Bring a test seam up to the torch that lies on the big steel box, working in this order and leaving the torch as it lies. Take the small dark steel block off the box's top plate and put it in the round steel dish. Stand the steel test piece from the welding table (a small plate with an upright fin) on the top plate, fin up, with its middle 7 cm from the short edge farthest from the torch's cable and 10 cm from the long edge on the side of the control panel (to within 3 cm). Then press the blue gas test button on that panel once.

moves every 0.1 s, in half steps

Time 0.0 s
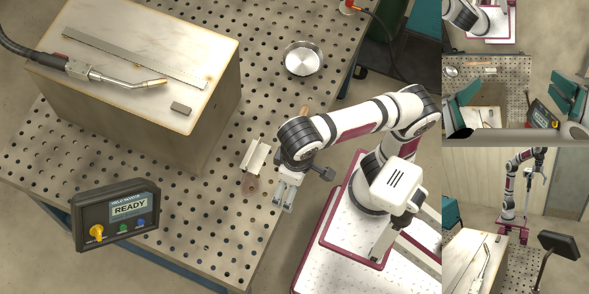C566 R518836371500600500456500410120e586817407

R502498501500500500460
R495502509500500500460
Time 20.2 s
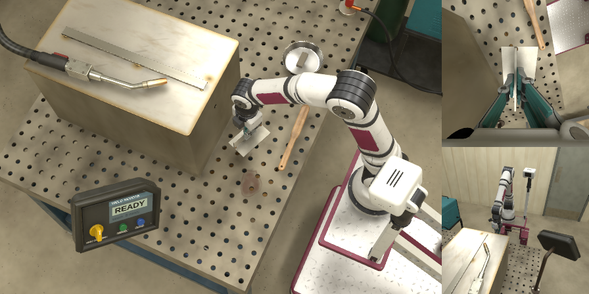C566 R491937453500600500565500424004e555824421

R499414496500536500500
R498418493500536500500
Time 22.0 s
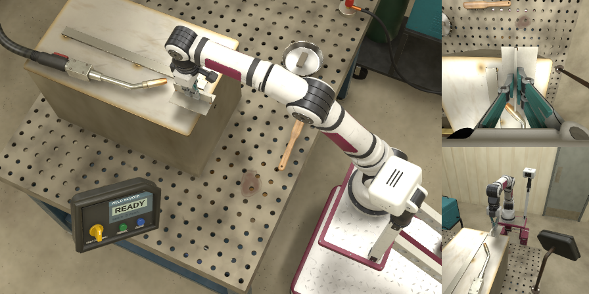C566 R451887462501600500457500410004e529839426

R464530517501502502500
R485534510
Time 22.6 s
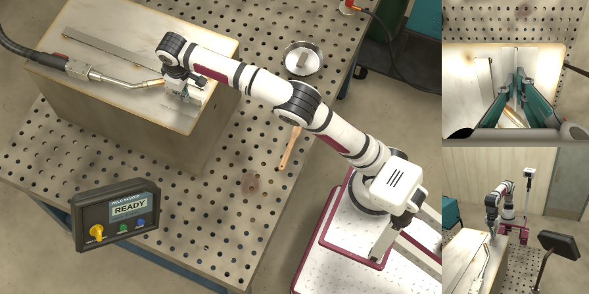C566 R445898465500600500456500410004e523844427

R502502499
hold
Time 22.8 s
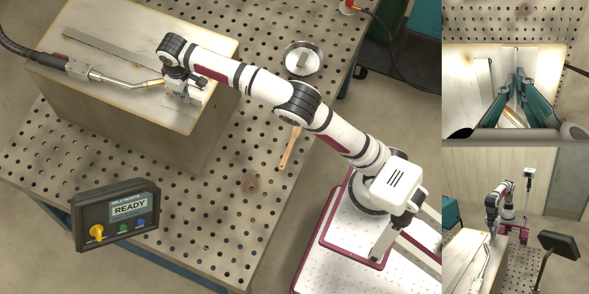C566 R445898465500600500456500410004e524844427

hold
R502504501500500500534
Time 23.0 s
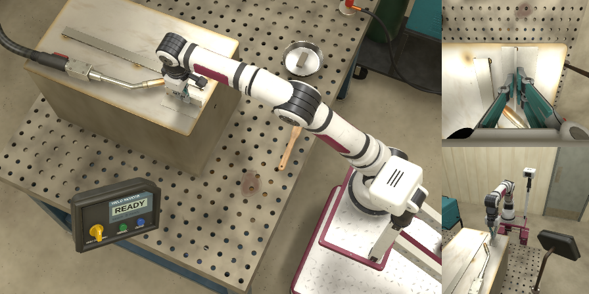C566 R445898465500600500456500410004e523844427

hold
hold
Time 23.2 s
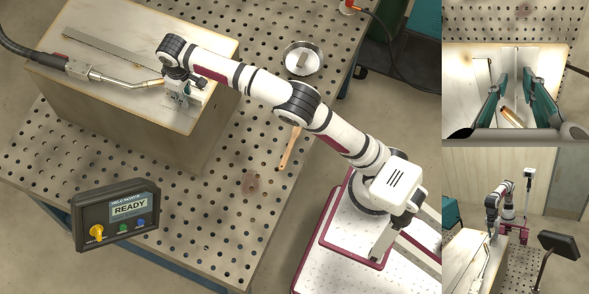C566 R445900465500600500456500410040e523844427

hold
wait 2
R502486499
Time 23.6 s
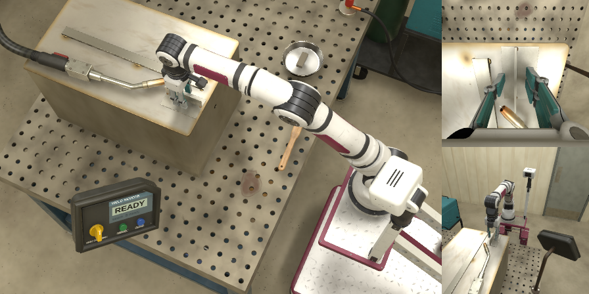C566 R445899465500600500456500410040e523844427

R502470501
R502446499
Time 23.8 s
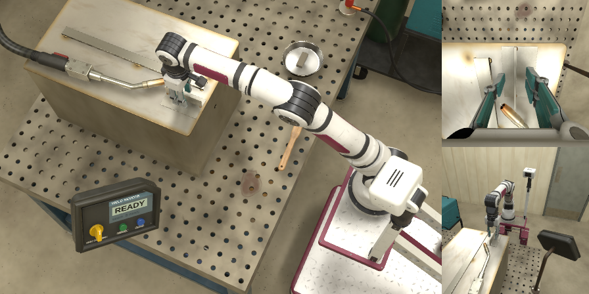C566 R445897465500600500456500410040e523844428

R504422495
R506424479499500502500
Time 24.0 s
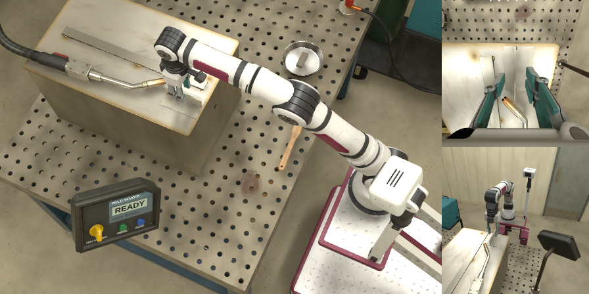C566 R445889464500600500456500410040e523845429

R510446457
R512472431505502506500
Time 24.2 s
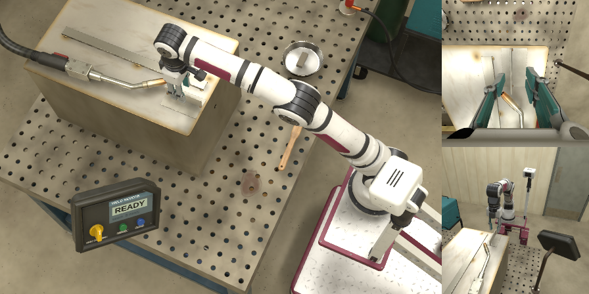C566 R446883460499600500456500410040e524843427

R512492408513506512500
R513500420513508514500
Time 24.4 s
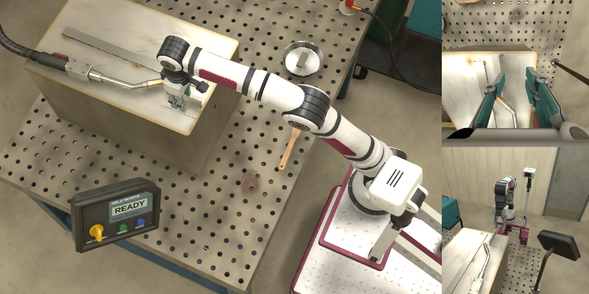C566 R446882450495600505454502411040e531837419

R509500461
R504498495e512494508
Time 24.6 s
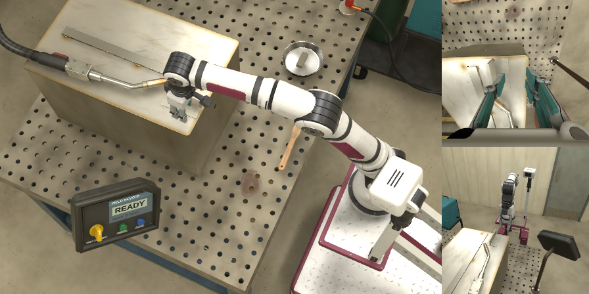C566 R447883445492599507452503412040e535833415

R502498501500500500460e507498519
R506498473506504508500e531480492
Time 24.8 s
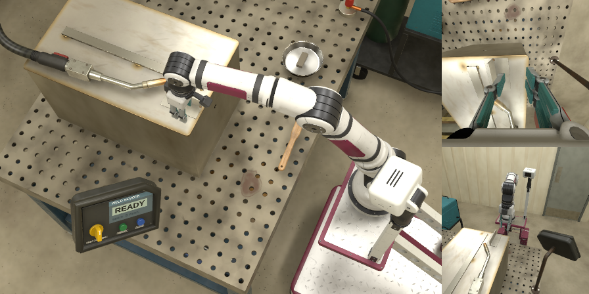C566 R447883446492599508452503412040e536833417

R511500432515508519500
R515500404520512525500
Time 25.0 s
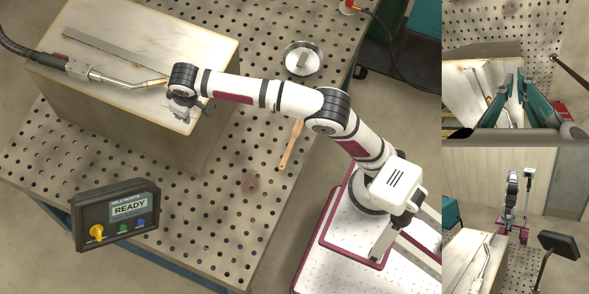C566 R448884438485598513449504414000e542829413

R518504403521512527500
R516506401521512527500
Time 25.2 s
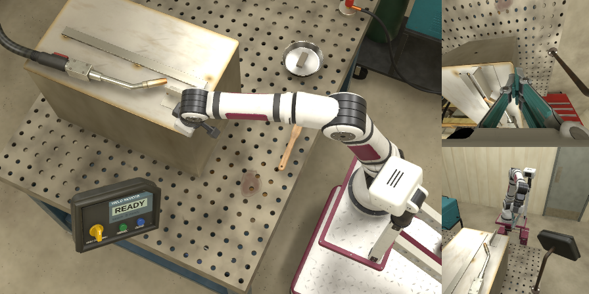C566 R449885428477595522445506417000e551825407

R516504401521512527500
R513506404522514525500
